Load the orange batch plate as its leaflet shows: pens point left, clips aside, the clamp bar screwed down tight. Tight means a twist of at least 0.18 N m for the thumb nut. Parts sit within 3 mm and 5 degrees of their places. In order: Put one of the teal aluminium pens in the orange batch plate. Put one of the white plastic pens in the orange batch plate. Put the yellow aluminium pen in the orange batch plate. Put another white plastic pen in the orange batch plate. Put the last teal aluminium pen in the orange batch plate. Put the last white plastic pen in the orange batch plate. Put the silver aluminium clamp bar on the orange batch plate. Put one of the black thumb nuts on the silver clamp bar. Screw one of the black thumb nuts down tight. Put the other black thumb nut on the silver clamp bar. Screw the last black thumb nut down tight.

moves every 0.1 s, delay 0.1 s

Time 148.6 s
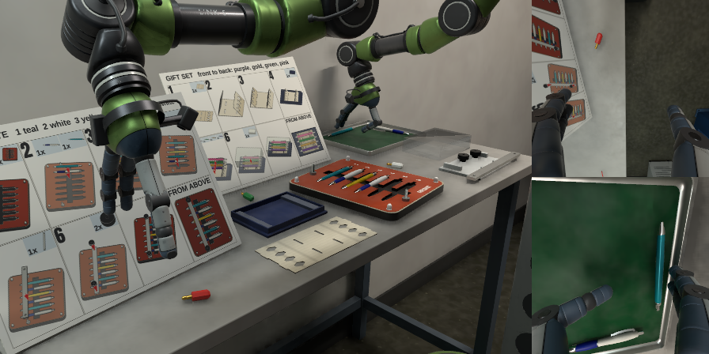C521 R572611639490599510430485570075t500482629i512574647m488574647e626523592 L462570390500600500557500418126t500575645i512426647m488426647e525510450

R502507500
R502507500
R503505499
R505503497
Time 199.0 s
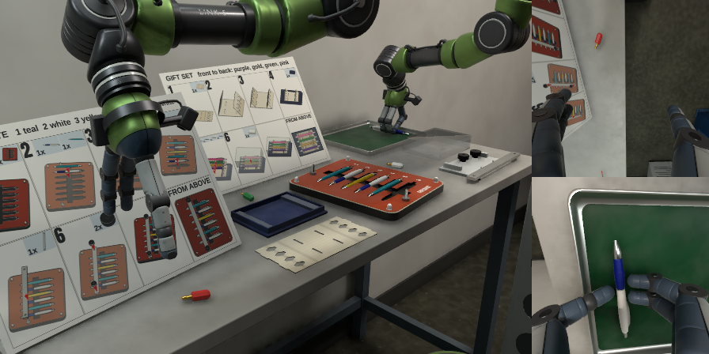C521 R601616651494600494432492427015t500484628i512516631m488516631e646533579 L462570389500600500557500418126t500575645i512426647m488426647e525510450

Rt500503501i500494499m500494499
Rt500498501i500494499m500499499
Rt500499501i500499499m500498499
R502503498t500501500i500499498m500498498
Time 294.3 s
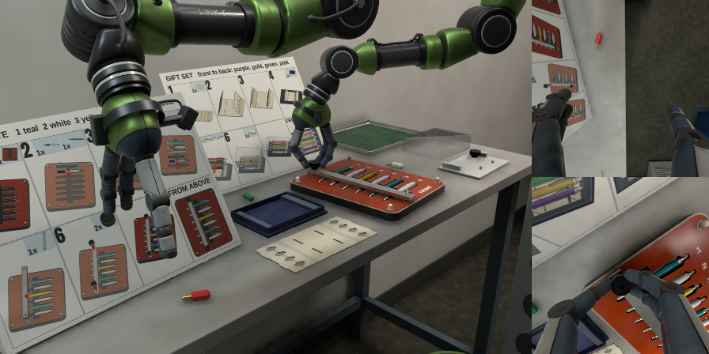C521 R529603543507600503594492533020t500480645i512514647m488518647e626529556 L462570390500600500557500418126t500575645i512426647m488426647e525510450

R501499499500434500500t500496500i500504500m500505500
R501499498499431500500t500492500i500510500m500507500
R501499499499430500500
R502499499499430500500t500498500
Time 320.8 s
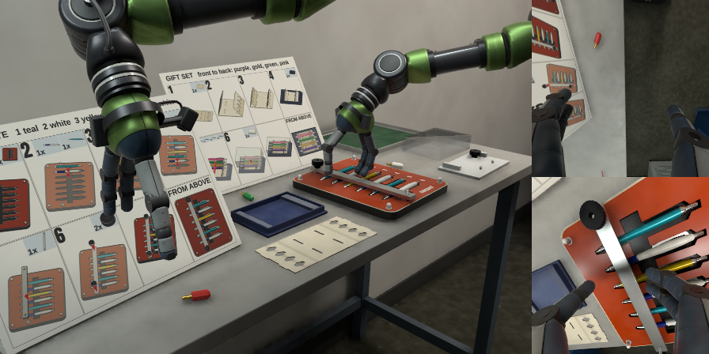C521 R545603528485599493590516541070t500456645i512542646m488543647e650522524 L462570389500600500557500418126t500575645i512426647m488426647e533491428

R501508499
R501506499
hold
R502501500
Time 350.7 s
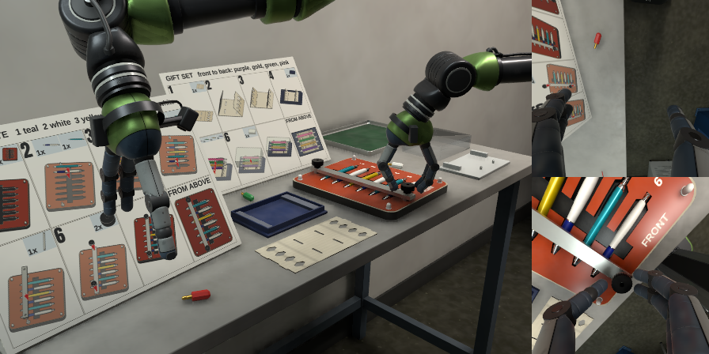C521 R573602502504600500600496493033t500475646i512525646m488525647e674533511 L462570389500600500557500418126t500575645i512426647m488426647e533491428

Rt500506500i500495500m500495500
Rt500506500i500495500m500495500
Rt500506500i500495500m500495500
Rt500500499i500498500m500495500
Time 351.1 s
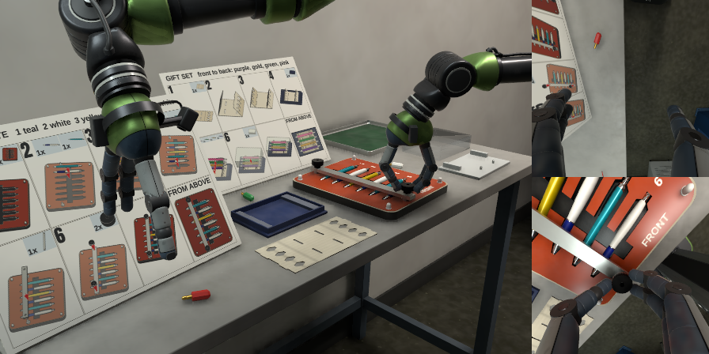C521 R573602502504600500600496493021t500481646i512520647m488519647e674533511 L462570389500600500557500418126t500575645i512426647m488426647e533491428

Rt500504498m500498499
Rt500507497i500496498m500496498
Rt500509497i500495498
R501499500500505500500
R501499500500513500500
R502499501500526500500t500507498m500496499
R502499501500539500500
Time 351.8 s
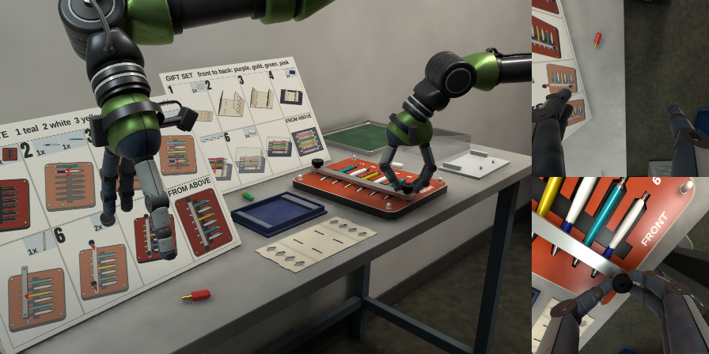C521 R573602502504600500599496488019t500482645i512519646m488518646e673532511 L462570389500600500557499418126t500575645i512426647m488426647e533491428

R503499501500549500500
R503500501500555500500t500508498i500495499m500495499
R503500501500557500500t500509497
R503499500501558500500t500510496i500495498m500495498
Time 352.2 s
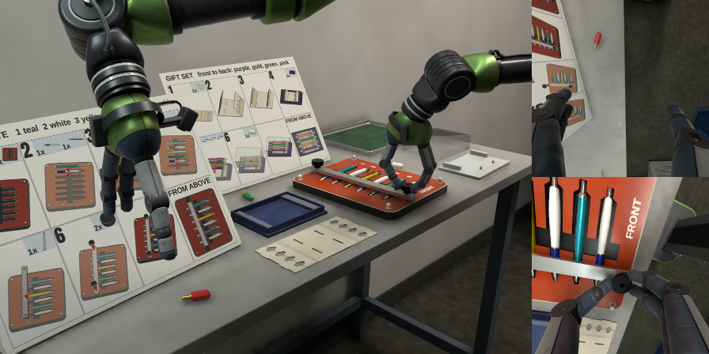C521 R573602502504600497584495446019t500482646i512518646m488517646e670531509 L462570389500600500557499418126t500575645i512426647m488426647e533491428

R503499500501559500500
R503499499501559500500
R503499499501559500500
R503498498501558500500
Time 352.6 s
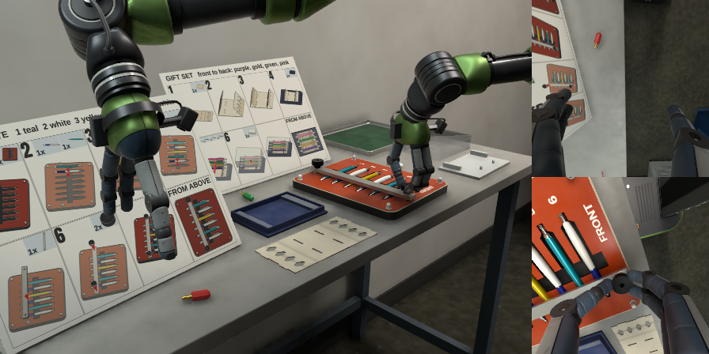C521 R573602502501600495536495407018t500482645i512518646m488517646e662528506 L462570389500600500557499418126t500575645i512426647m488426647e533491428

R503498498500558499500
R503499498500558499500
R503499498500559499500
R503498498500559499500
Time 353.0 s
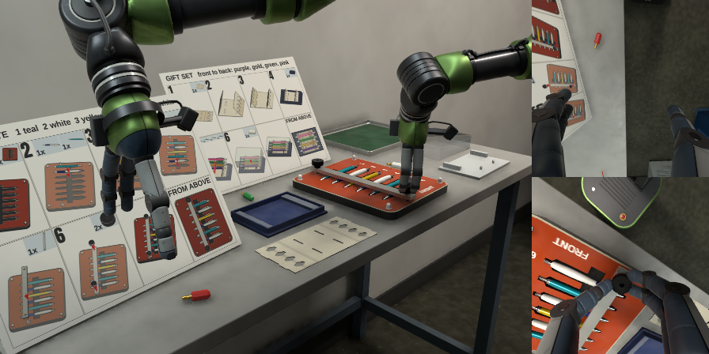C521 R573602502498600496475495403018t500482645i512518646m488517646e653523504 L462570389500600500557499418126t500575645i512426647m488426647e533491428

R503498498500558499500
R503498499499558499500
R503498498499558499500
R502498498499559500500
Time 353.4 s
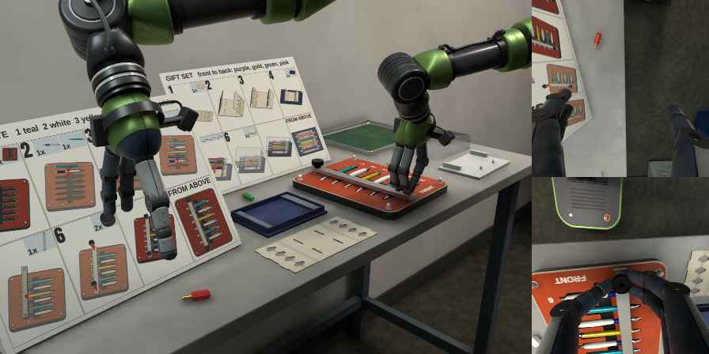C521 R574602502496600498423496436018t500482645i512518646m488517646e644517505 L462570389500600500557500418126t500575645i512426647m488426647e533491428

R502498498499558500500
R501498498499558500500
R501498498499558500500
R500498498499559500500
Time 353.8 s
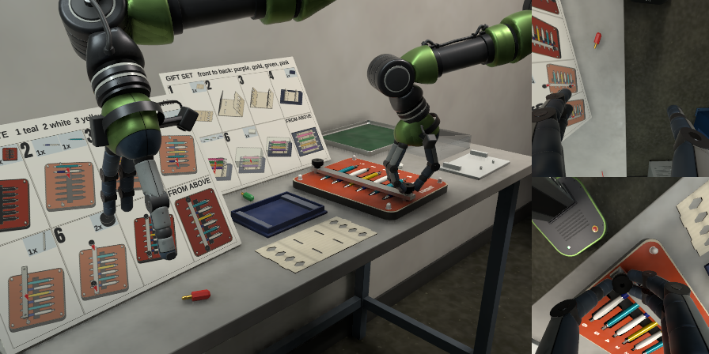C521 R574602502495600501400495493018t500483645i512518646m488517646e641515508 L462570389500600500557500418126t500575645i512426647m488426647e533491428

R500499498499559500500
R500499498499559500500
R500499498499558500500
R500499499499558501500
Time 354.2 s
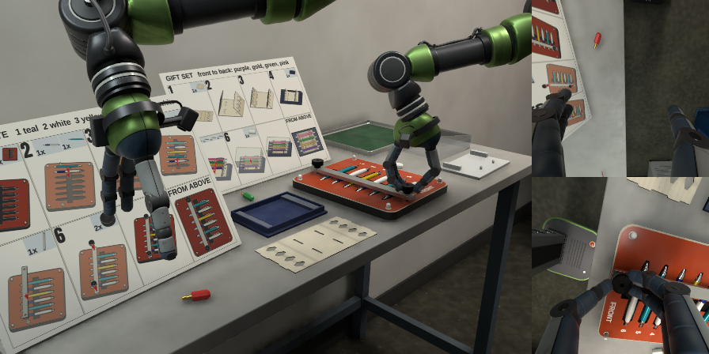C521 R574602501497600504415495552018t500483645i512518646m488517646e643518512 L462570389500600500557500418126t500575645i512426647m488426647e533491428

R500498499499558501500
R500498499499559501500
R500498500499559501500
R500499500499559501500
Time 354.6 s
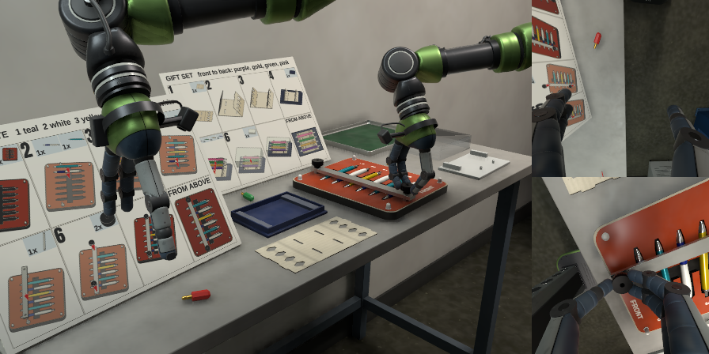C521 R574602501499600505461495592018t500483645i512518646m488517646e652523514 L462570389500600500557500418126t500575645i512426647m488426647e533491428

R500499500499558501500
R500499501500558502500
R500499501500558502500
R500499501500559502500
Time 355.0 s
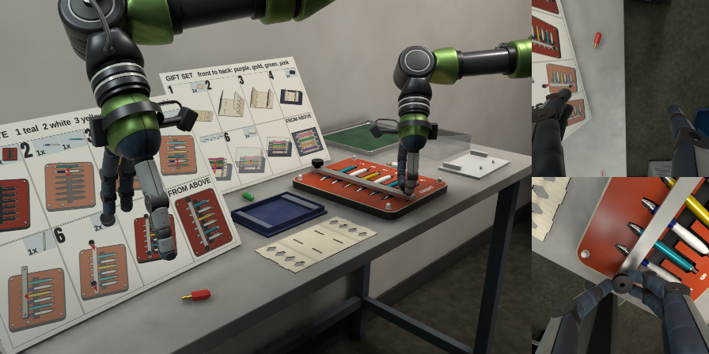C521 R573602501502600504523495597018t500483645i512518646m488517646e662528515 L462570389500600500557500418126t500575645i512426647m488426647e533491428

R500499501500559501500
R500498501500559501500
R500498501500553501500
R500499500500545502500
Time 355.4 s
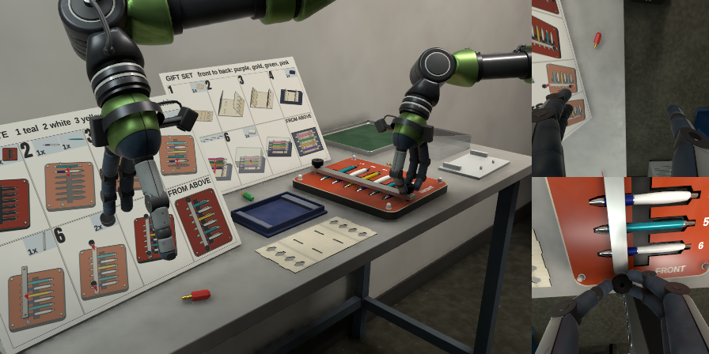C521 R573602501505600503576495565018t500483645i512518646m488517646e670531513 L462570389500600500557500418126t500575645i512426647m488426647e533491428

R500499500501532502500
R500499500501519502500
hold
hold
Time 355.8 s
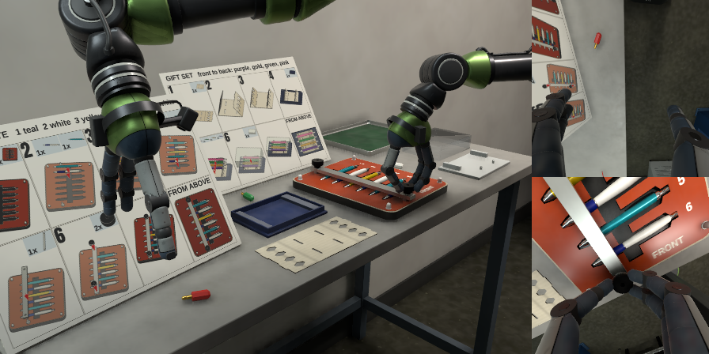C521 R573602501504600501595496530018t500483645i512518646m488518646e673532512 L462570389500600500557499418126t500575645i512426647m488426647e533491428

Rt500508498i500494499m500494498
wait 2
R502499500t500504499i500496499m500497499
R502498500t500500499i500500499m500499500
Rt500498500i500502500m500501500
Rt500497500i500503500m500503500
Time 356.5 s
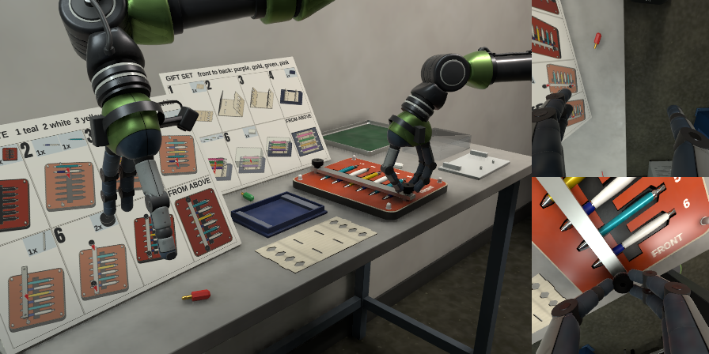C521 R573602501504600501596496527020t500482645i512519646m488518646e673532512 L462570389500600500557500418126t500575645i512426647m488426647e533491428

Rt500497500i500504500m500504500
Rt500492500i500507500m500507500
Ri500505500
Rt500494500i500503500
hold
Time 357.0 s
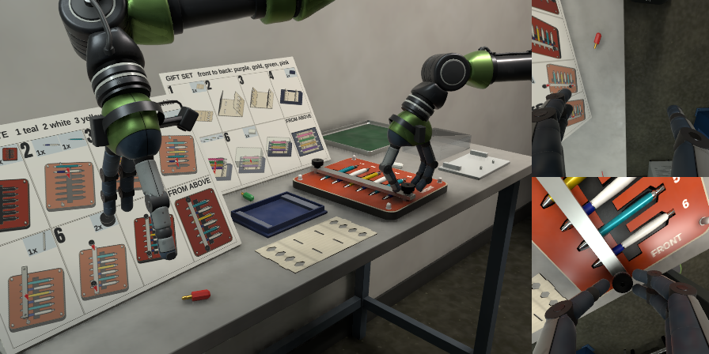C521 R573601501504600501596496527033t500475645i512526646m488525646e673532512 L462570389500600500557500418126t500575645i512426647m488426647e533491428

hold
R501499500500496500500
R501498500500489500500
R502498500500474500500
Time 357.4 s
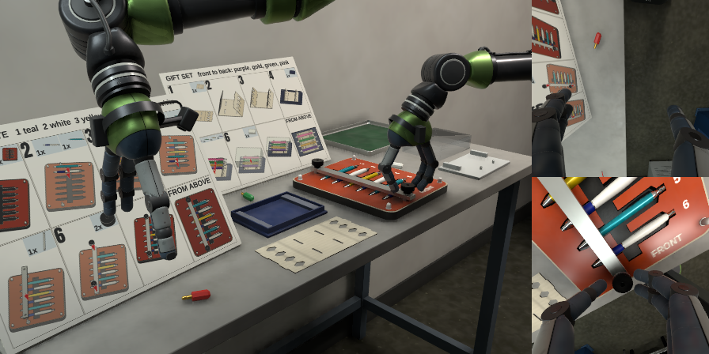C521 R573601501504600501596496529037t500473645i512526646m488526646e673532512 L462570389500600500557500418126t500575645i512426647m488426647e533491428

R502499500500457500500
R502499499500443500500
R501499499500435500500
R501498499499431500500
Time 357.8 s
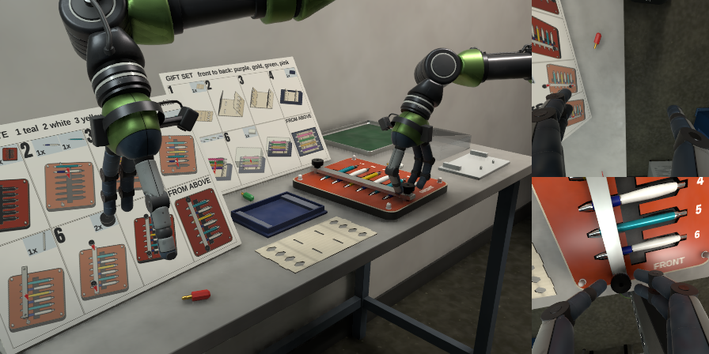C521 R573602501504600504574495567037t500473645i512526646m488526646e671532513 L462570389500600500557500418126t500575645i512426647m488426647e533491428

R501499499499430500500
R502498499498429500500
R502498500499429500500
R503498500499430500500
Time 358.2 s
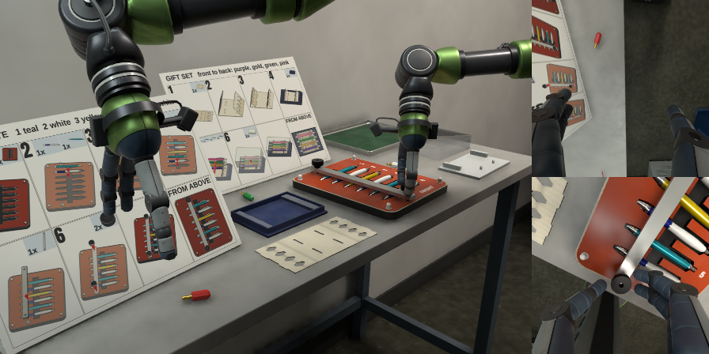C521 R573602501501600505509495599037t500473645i512526646m488526646e661528515 L462570389500600500557499418126t500575645i512426647m488426647e533491428

R503498499499430500500
R503499499499430499500
R503499499500430499500
R503499500500430499500
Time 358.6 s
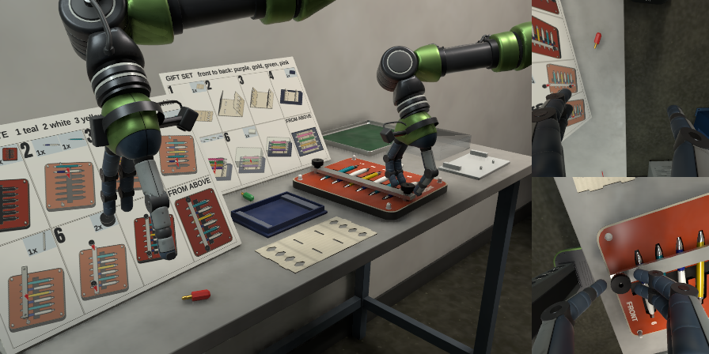C521 R573602501496600504438495578037t500473645i512526646m488526646e650522514 L462570389500600500557499418126t500575645i512426647m488426647e533491428

R503498500500430499500
R503498500500430499500
R503497500501430499500
R503497501501430499500
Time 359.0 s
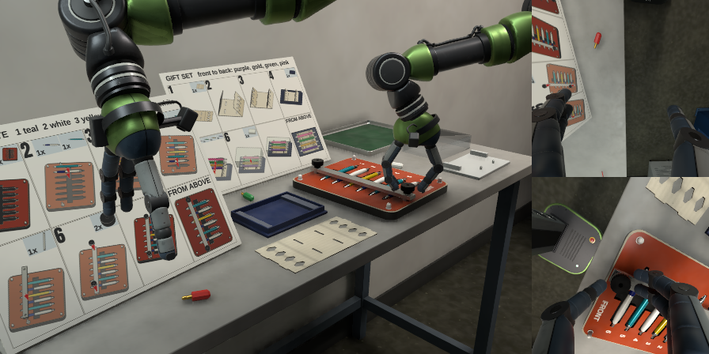C521 R573601502495600500401495515037t500473645i512526646m488526646e642516511 L462570389500600500557499418126t500575645i512426647m488426647e533491428

R502498501501430499500
R501498501501430500500
R501499501501429500500
R502499501501429500500
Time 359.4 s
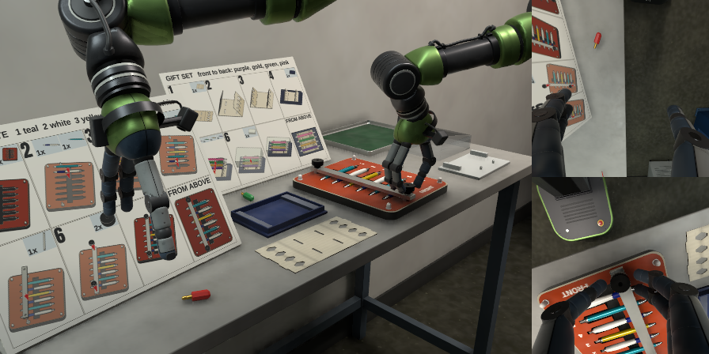C521 R573601502496600497418495444037t500473645i512526646m488526646e642516506 L462570389500600500557499418126t500575645i512426647m488426647e533492428

R501499501501429500500
R501499501501430500500
R501499500501430500500
R501499500501430501500
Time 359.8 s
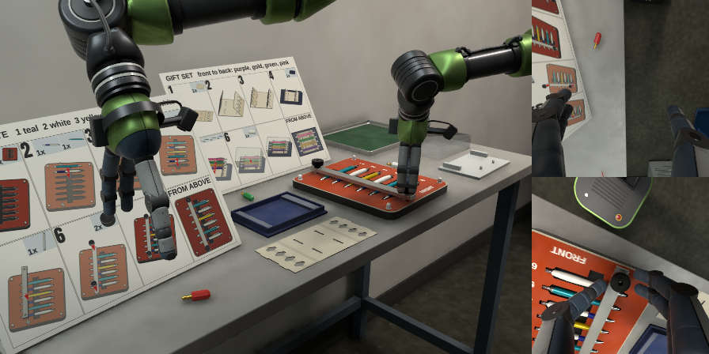C521 R573601502499600495479495402037t500473645i512526646m488526646e651522504 L462570389500600500557500418126t500575645i512426647m488426647e533491428

R501499500501430501500
R501499500501430501500
R501498500501430501500
R501499500500430501500
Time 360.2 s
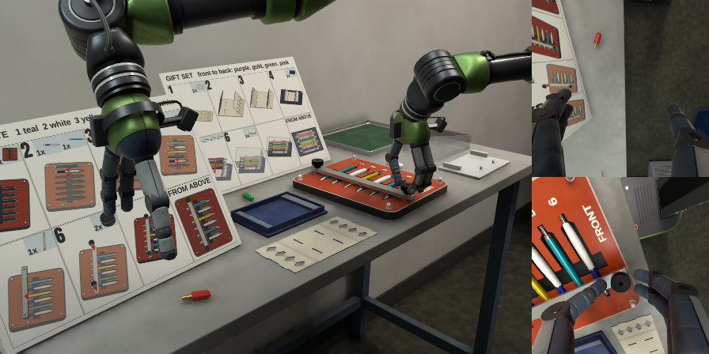C521 R573601502503600496551495414037t500473645i512526646m488526646e663528506 L462570389500600500557500418126t500575645i512426647m488426647e533491428

R501499499500430501500
R500499499500437502500
R500500499500450502500
R500501500500466502500
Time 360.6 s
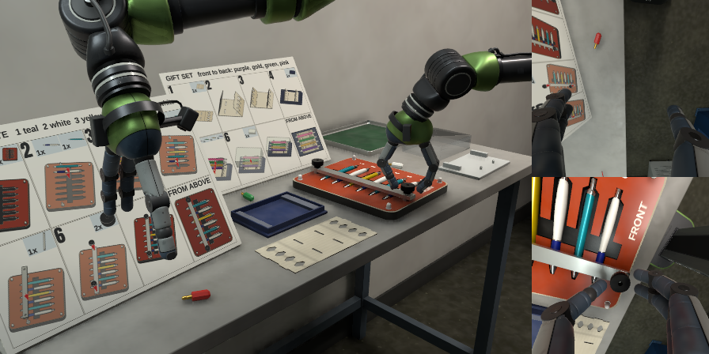C521 R573601501505600499595494470037t500473645i512526646m488526646e671532510 L462570389500600500557500418126t500575645i512426647m488426647e533491428

hold
hold
hold
hold
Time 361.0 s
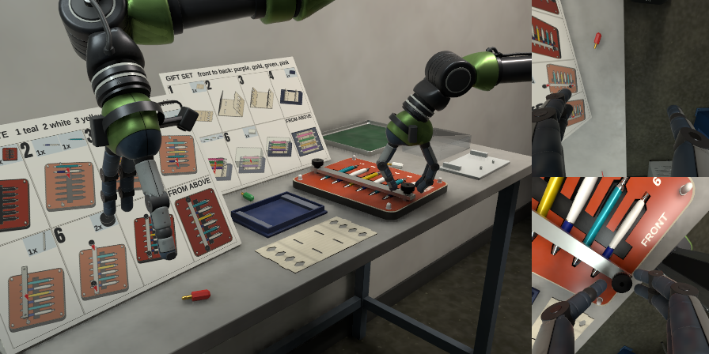C521 R573602502504600500600496492037t500473645i512526646m488526646e673532511 L462570389500600500557500418126t500575645i512426647m488426647e533491428

hold
hold
hold
R502499500
R503499499500499500500
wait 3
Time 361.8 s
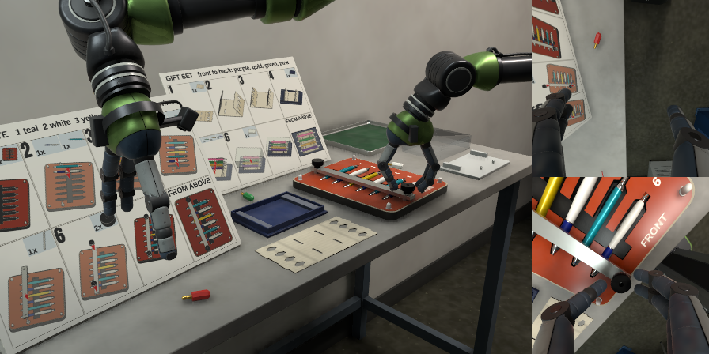C521 R573602502504600500600496492037t500473645i512526646m488526646e674533511 L462570389500600500557500418126t500575645i512426647m488426647e533491428

R501499500
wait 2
Rt500505500i500496500m500496500
hold
Rt500505500i500496500m500496500
Rt500505500i500496500m500496500
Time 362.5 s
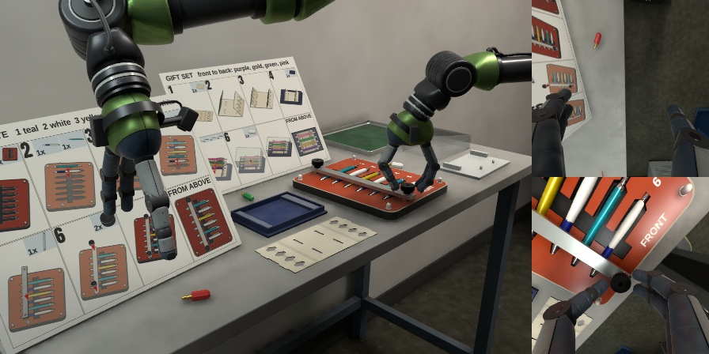C521 R573601502504600500600496493031t500476645i512524646m488524646e674533511 L462570389500600500557499418126t500575645i512426647m488426647e533491428

Rt500505500i500496500m500496500
Rt500505500i500496500m500496500
Rt500499500i500496500m500496500
Ri500496500m500496500
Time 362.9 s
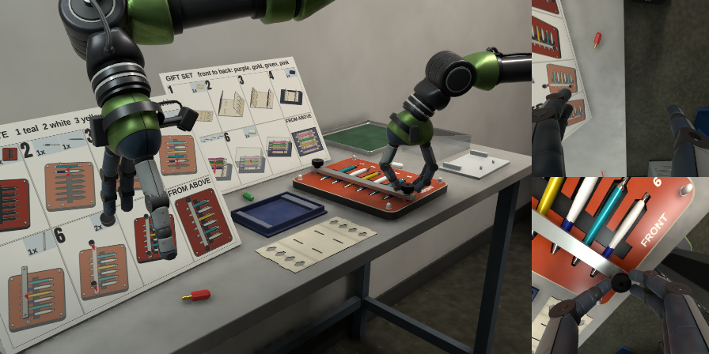C521 R573601502504600500600496493022t500480646i512519646m488519646e674533511 L462570389500600500557499418126t500575645i512426647m488426647e533491428

R502500500500505500500i500501500m500496500
R502500500500513500500m500495500
R501500500500526500500t500504499i500498500m500499500
R501500500500539500500t500508498i500495499m500498499
R501500500500549500500t500506498i500496499m500500499
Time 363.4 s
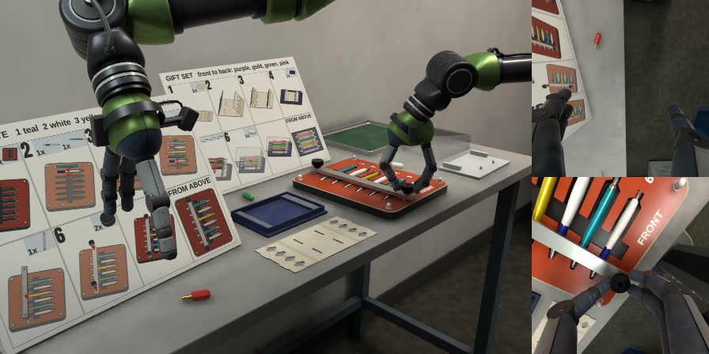C521 R574602502505600499598495482023t500478646i512519646m488516647e673532510 L462570389500600500557500418126t500575645i512426647m488426647e533491428

R502499501500555501500m500498499
R502499501501558501500t500505498i500498499
R503499501501558501500t500506498i500497499m500497499
R503499501501558500500t500507498i500497499
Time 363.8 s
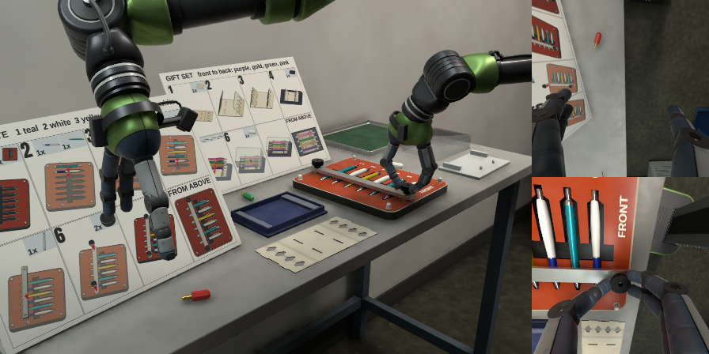C521 R573602502503600496575495434020t500480645i512517646m488516646e669531508 L462570389500600500557499418126t500575645i512426647m488426647e533491428

R503499501501558500500t500508498i500496499m500496499
R503499500501559499500m500495498
R503499500501559499500t500508498i500495499
R503499500500558499500
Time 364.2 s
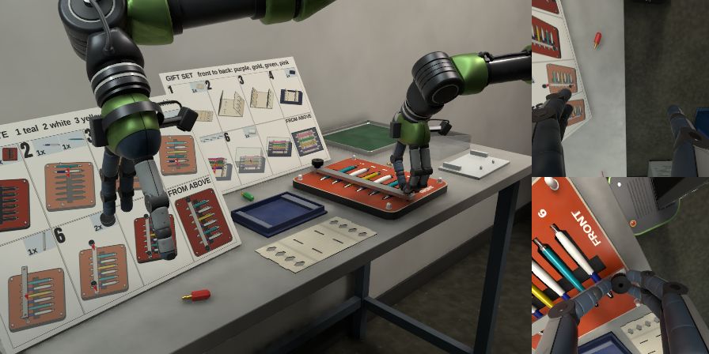C521 R573602502500600495522495402018t500481645i512516646m488516646e660527505 L462570389500600500557499418126t500575645i512426647m488426647e533491428

R504499500500558500500
R504499499500558500500t500507498i500497499m500496499
R504499499500558499500t500505498
R503499499500558499500t500506498
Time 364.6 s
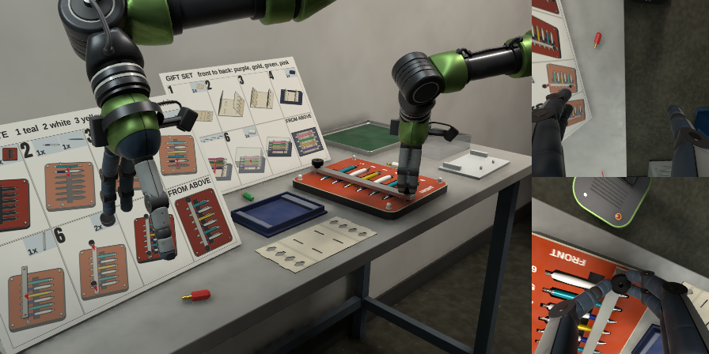C521 R574602502497600496460495408018t500481645i512516646m488516646e651522504 L462570389500600500557499418126t500575645i512426647m488426647e533491428

R503499499500558499500t500507498i500496499m500495498
R503499498500558499500t500506498i500497499
R503499498500558499500t500507498i500496499
R503499498499558500500i500495499m500493498
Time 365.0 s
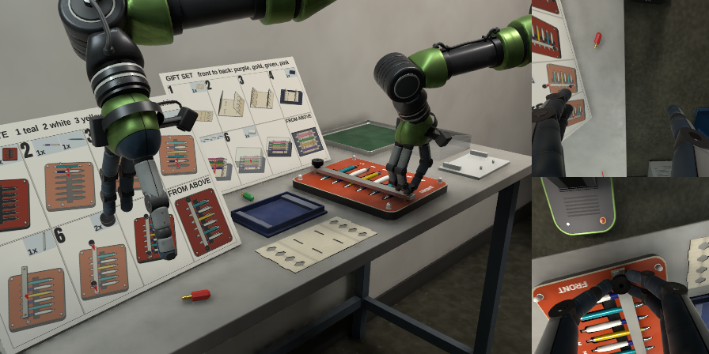C521 R574602502496600498414495449018t500481645i512516646m488516646e643517506 L462570389500600500557499418126t500575645i512426647m488426647e533492428

R503499498499558500500
R503500498499558500500i500495498
R503499498499558500500
R502500498499558500500
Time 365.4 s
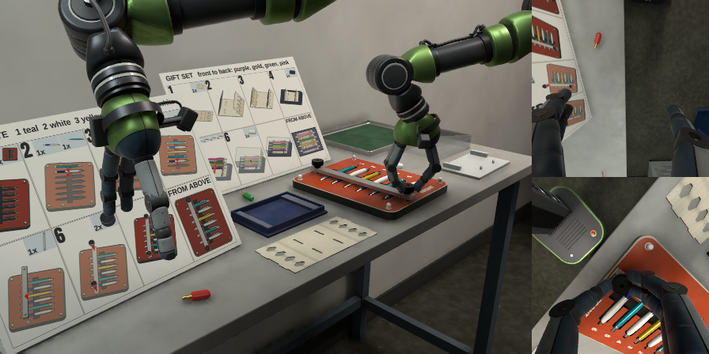C521 R574602501495600501401495509018t500482645i512517646m488517646e641516509 L462570389500600500557499418126t500575645i512426647m488426647e533492428

R502500498499558500500
R501500498499558500500
R501499498499558500500
R501499498499559500500
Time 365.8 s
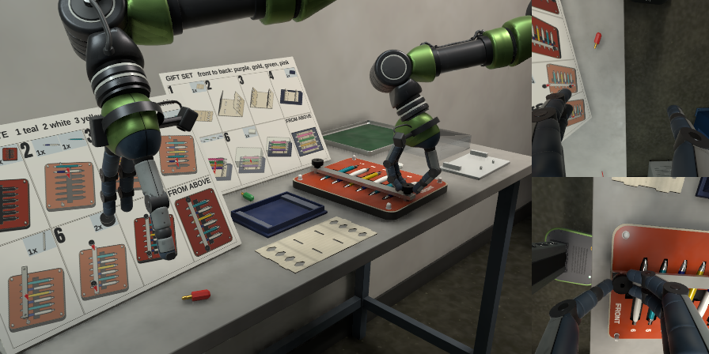C521 R574602501497600503424495565018t500482645i512517646m488517646e646519513 L462570389500600500557499418126t500575645i512426647m488426647e533491428

R501499499500559500500
R501499499500559501500
R501499499500559501500
R501499500500558501500
